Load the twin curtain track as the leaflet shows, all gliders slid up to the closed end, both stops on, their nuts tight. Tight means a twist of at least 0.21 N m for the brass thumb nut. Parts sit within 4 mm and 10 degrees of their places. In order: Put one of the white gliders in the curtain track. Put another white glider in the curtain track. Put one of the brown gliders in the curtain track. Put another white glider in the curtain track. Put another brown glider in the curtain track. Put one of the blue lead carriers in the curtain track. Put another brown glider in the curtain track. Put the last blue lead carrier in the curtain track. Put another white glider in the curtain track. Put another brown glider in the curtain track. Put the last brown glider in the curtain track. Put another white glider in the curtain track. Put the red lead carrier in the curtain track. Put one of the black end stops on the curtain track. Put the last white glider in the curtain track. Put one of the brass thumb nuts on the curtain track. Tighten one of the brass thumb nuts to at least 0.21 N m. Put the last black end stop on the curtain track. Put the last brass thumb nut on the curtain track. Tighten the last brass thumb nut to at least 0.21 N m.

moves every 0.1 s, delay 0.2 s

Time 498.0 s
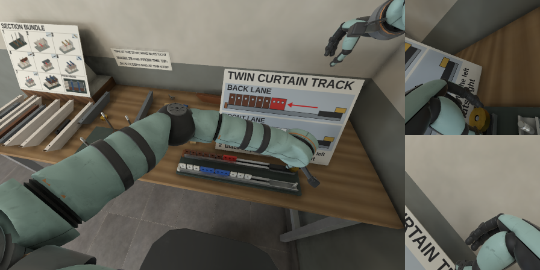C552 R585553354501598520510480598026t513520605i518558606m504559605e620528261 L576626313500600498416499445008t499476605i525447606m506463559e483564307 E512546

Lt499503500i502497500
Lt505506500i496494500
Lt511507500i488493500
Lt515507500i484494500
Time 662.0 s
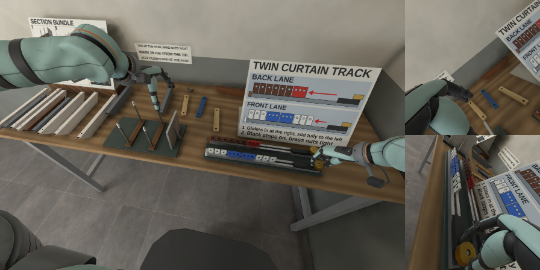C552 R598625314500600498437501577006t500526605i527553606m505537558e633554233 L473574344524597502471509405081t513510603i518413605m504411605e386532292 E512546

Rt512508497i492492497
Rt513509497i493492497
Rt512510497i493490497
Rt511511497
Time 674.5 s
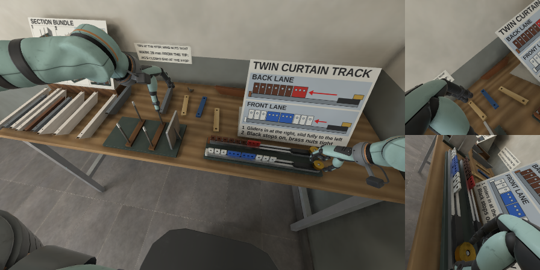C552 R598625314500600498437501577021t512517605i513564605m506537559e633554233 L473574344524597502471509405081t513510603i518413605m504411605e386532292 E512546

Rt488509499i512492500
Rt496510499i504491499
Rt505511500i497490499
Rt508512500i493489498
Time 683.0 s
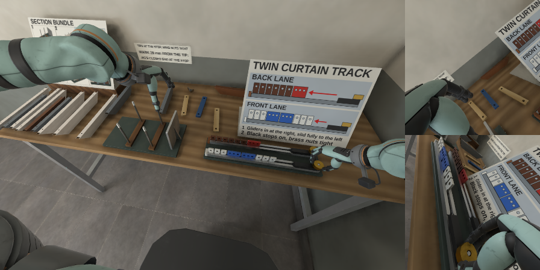C552 R598626314499600499450501587023t510521604i518556605m504557605e633553232 L473574344524597502471509405081t513510603i518413605m504411605e386532292 E512546

R500498499500504500500
hold
R500498499500502500500
Rt509530487
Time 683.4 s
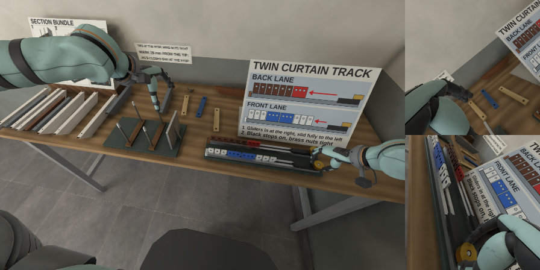C552 R598626314499600499455501589023t510521604i518556605m503557605e634553232 L473574344524597502471509405081t513510603i518413605m504411605e386532292 E512546

R500498499500502500500
R500498500500502500500
R499498500500502500500
R499498499500502500500
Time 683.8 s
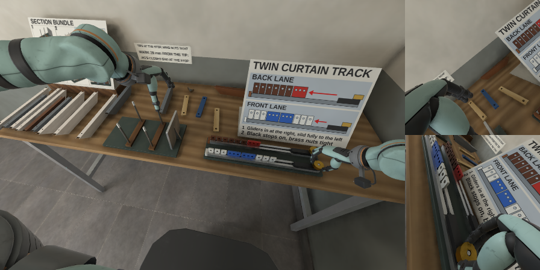C552 R598626314499600499457501590023t511521604i518556605m503557605e634553232 L473574344524597502471509405081t513510603i518413605m504411605e386532292 E512546

R499498499500502500500
R499498499500502499500
R499498499500502499500
R500498499500502500500
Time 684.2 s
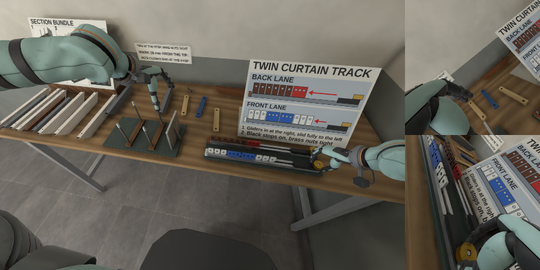C552 R597626314499600499459501591023t511521604i518556605m503556605e633553232 L472574344524597502471509405081t513510603i518413605m504411605e386532292 E512546

R500498499500502500500t509530488i499480492
R499498499500503500500
hold
R499498499500502500500
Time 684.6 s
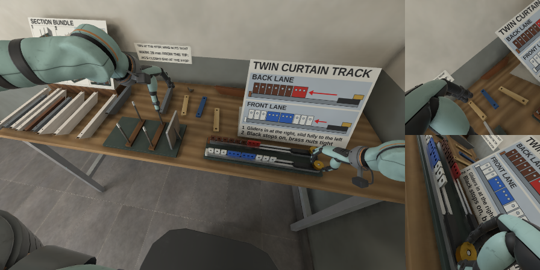C552 R598626314499600499462501592023t511521604i518556605m503556605e634553232 L473574344524597502471509405081t513510603i518413605m504411605e386532292 E512546

R499498499500502500500
R499498499500502500500t510530488
R499498499500502500500
R499498499500502500500
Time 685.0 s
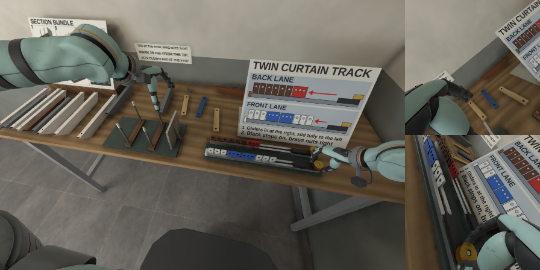C552 R597626314499600499463501593022t511521604i519556605m503556605e633553232 L472574344524597502471509405081t513510603i518413605m504411605e386532292 E512546

R499498499500502500500
R499498499500502500500t511530488
R499498499500502499500
R499498499500503499500
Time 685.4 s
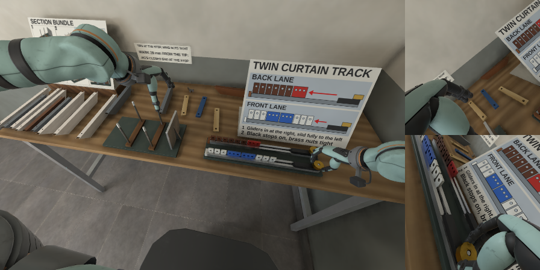C552 R597626314499600499465501594023t511521604i519556605m503556605e633553232 L472574344524597502471509405081t513510603i518413605m504411605e386532292 E512546

hold
R499498499500502500500
hold
R499498499500502500500t511530487
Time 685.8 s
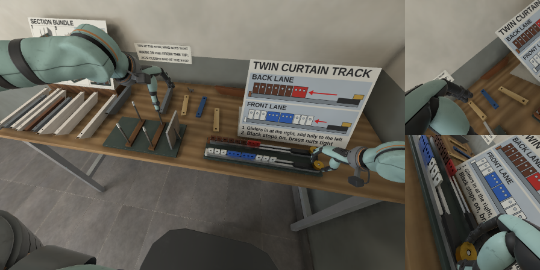C552 R598626314500600499468501595023t512521604i519556605m503556605e633553231 L472574344524597502471509405081t513510603i518413605m504411605e386532292 E512546

R499498499500503500500
hold
R499498499500502500500
R499498499500502500500
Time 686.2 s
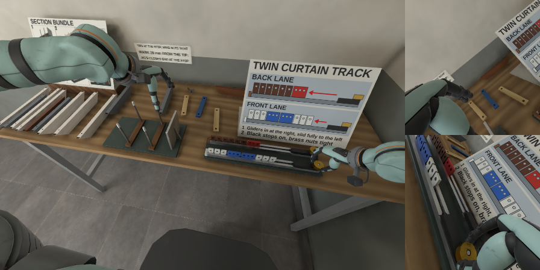C552 R598626314499600499470501595023t512521604i519556605m503556605e633553231 L472574344524597502471509405081t513510603i518413605m504411605e386532292 E512546

R499498499500502500500
R499498499500503500500
Rt512530487i498479492
R499498499500502500500
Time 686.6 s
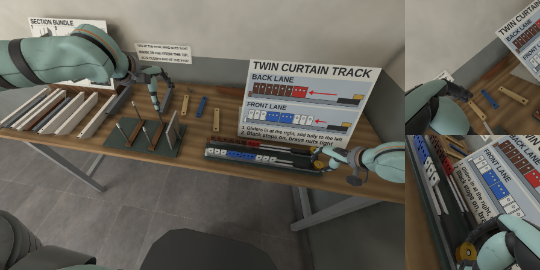C552 R598626314499600499472501596023t512521604i519556605m503556605e633553231 L472574344524597502471509405081t513510603i518413605m504411605e385532292 E512546

R499498499500502500500
R499498499500503500500
R499498499500500500500
hold
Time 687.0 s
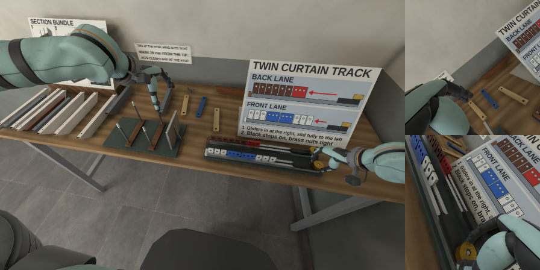C552 R598626314499600499474501597023t513521604i519556605m503556605e633554231 L472574344524597502471509405081t513510603i518413605m504411605e385532292 E512546

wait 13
Rt511528489i498481492m500492497
Rt505513497i499491498m500496499
Rt500499500i501500500m500501500
Ri501501500
Rt501499500i500502500m500502500
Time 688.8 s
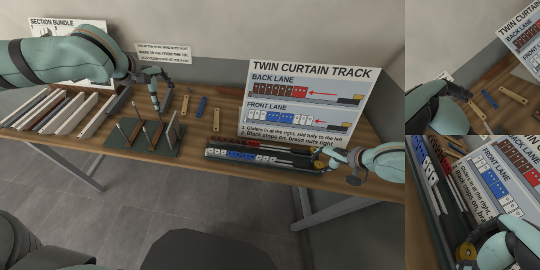C552 R598626314499600499473501596024t513520604i518557605m503556605e633553231 L472574344524597502471509405081t513510603i518413605m504411605e386532292 E512546

Rt501499500i499502500m500502500
Rt501497500i500504500m500504500
Rt501492500i500507500m500508500
Rt501494500i499506500m500506500
Rt500497500
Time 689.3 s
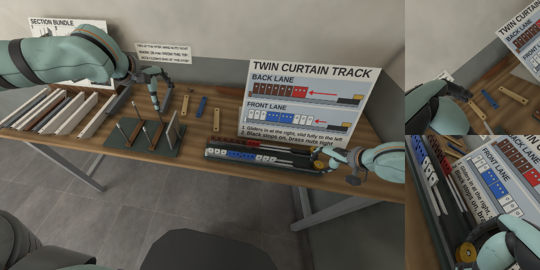C552 R598626314499600499473501596034t513516604i519562606m503562605e634554231 L473574344524597502471509405081t513510603i518413605m504411605e386532292 E512546

hold
R500496499
R500492499
R500487499
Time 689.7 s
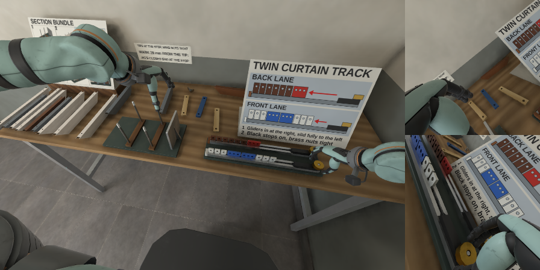C552 R598625314499600499474501596041t513512604i518566606m503565605e634554231 L473574344524597502471509405081t513510603i518413605m504411605e386532292 E512546

R499482499
R499479499
R499477498501500500500
R498473498502500500500
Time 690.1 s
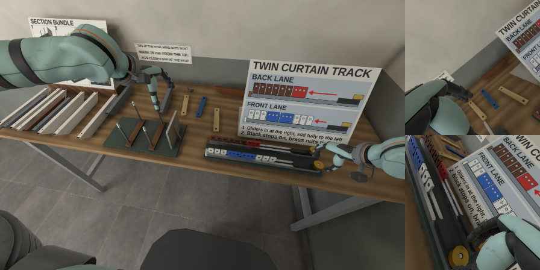C552 R598619314499600499474501596041t513512604i518566606m503566605e634549230 L473574344524597502471509405081t513510603i518413605m504411605e386532292 E512546

R497470497503500501500i500501500m500501500
R497469496503500501500t500494500i500506500m500507500
R497468496503499501500t500489500i500512500m500512500
R497468497503499501500t500484500i500516500m500516500
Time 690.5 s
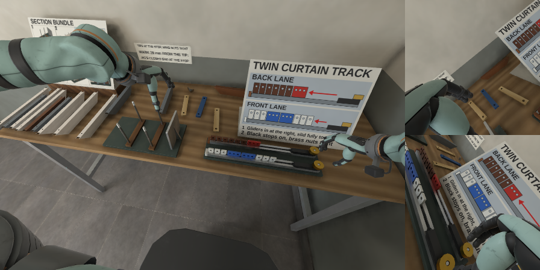C552 R597606314498600503474497596043t513511604i518567606m503567605e634542226 L473574344524597502471509405081t513510603i518413605m504411605e386532292 E512546

R498468497503500501500t500483499i500514500m500517500
R498469496503500501500t500487498i500509499m500513500
R498469496503500501500i500507499
R497469496503500501500
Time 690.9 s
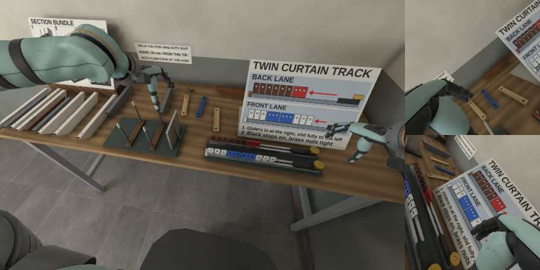C552 R596593313497600507473492596081t513493604i518585605m503587605e633535222 L473574344524597502471509405081t513510603i518413605m504411605e386532292 E512546

R497469496503500501500t500498500
R498473496
R498479497501500500500
R499487499501499500500
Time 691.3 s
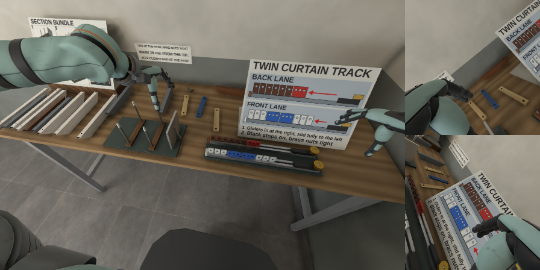C552 R595582311496599511473488596081t513489603i518588605m503590605e632530218 L473574344524597502471509405081t513510603i518413605m504411605e386532292 E512546

hold
hold
hold
R499499498
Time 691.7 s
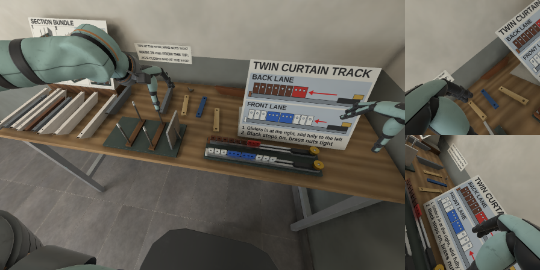C552 R595577311496599512473487595081t513489603i518588605m503590605e631529217 L473574344524597502471509405081t513510603i518413605m504411605e386532292 E512546

hold
hold
hold
hold
hold
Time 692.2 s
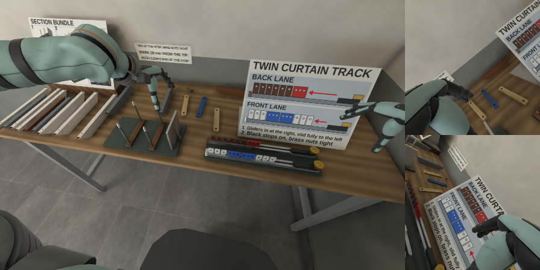C552 R595578311496599512473487595081t513489603i518588605m503590605e631528217 L473574344524597502471509405081t513510603i518413605m504411605e386532292 E512546

hold
hold
hold
hold
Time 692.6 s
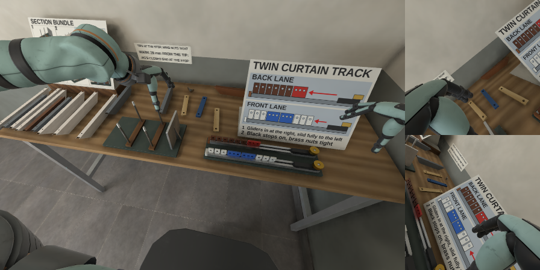C552 R595578311496599512473487595081t513489603i518588605m503590605e631528217 L473574344524597502471509405081t513510603i518413605m504411605e386532292 E512546

hold
hold
hold
hold
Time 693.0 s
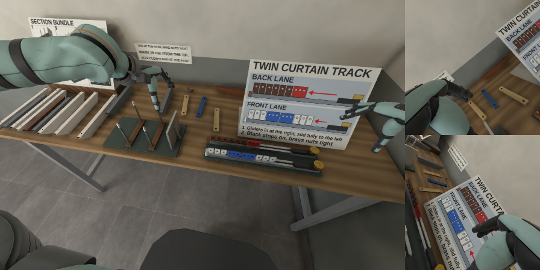C552 R595578311496599512473487595081t513489603i518588605m503590605e631528217 L473574344524597502471509405081t513510603i518413605m504411605e386532292 E512546

done
